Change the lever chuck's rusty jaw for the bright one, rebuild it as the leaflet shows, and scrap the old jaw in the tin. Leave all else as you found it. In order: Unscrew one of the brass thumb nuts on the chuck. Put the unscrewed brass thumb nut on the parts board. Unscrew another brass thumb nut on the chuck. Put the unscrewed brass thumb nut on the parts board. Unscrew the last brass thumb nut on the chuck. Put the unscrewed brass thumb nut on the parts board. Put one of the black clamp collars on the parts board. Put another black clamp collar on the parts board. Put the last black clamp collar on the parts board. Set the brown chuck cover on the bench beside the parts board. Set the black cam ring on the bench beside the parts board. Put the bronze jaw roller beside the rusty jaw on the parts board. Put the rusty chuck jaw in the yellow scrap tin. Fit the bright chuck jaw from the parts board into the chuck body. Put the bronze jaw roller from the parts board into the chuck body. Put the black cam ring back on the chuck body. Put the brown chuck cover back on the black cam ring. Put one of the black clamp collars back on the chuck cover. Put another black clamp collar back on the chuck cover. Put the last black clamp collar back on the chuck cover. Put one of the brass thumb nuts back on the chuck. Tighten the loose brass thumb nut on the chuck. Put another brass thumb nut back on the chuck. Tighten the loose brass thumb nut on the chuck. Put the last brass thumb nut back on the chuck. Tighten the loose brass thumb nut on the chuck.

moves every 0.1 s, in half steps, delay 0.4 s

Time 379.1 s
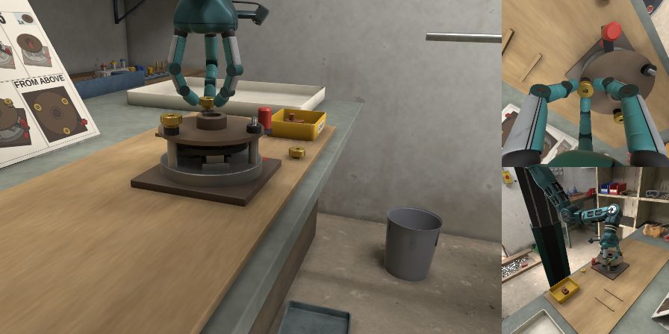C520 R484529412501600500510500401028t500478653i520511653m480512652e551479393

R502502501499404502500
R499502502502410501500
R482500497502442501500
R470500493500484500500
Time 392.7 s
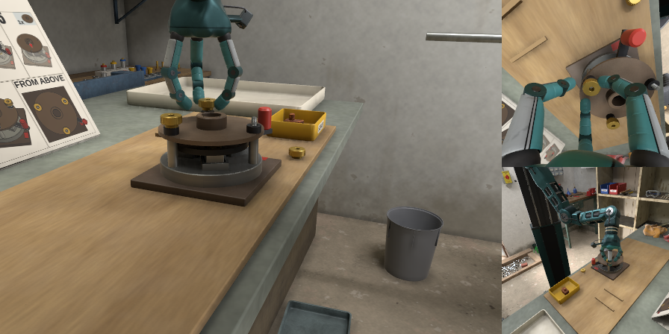C520 R481530413500600499502499400039t500473653i527515653m477513652e545475393

R514498498500392500500i494496498
R504500505500390500500i502501501
R499502504502390501500i505503502
R498502503502390501500i506504502
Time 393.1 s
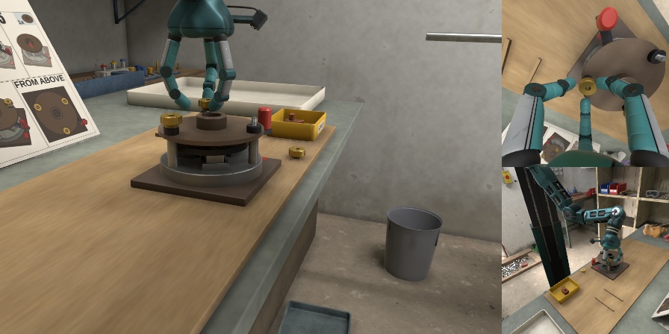C520 R483530411500600500496500400033t500473653i519511651m477513652e551479392

R499502502500396500500
R502500501500422500500
R503500502500454503500
R502498501499480502500
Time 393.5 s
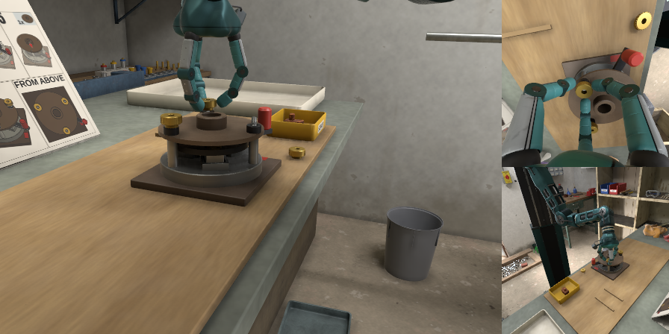C520 R484530412500600500568500426034t500473653i520511652m477513652e561484394

R500500500
hold
hold
R484500495
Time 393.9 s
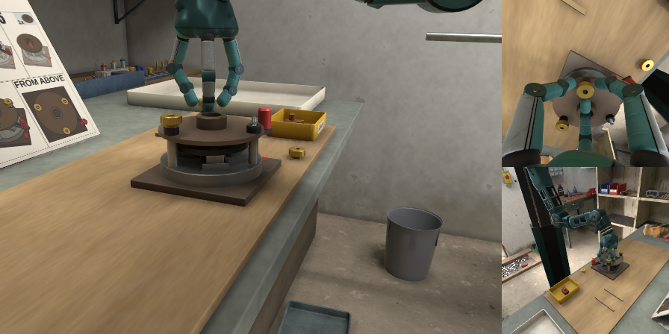C520 R484530412500600500594501466036t500473653i523513653m477513652e565486396

R470500490500508500500
R474500495500546500500
R489500502500588500500
R496500505500612500500i494497498
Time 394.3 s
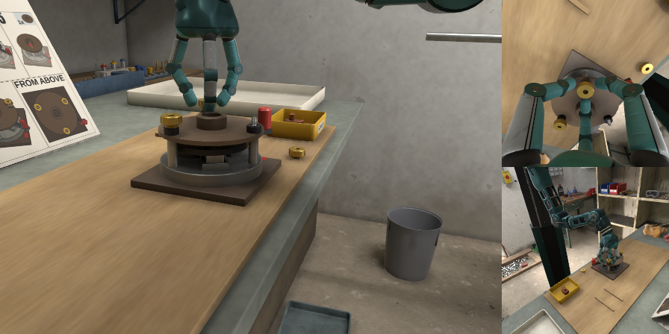C520 R483530412500600500594500467036t500473653i523513653m477513652e563485396

R500502503502618501500i493496498
R498500503502620501500
R495500504502620501500i492495497
R491498508503620500500i491495497
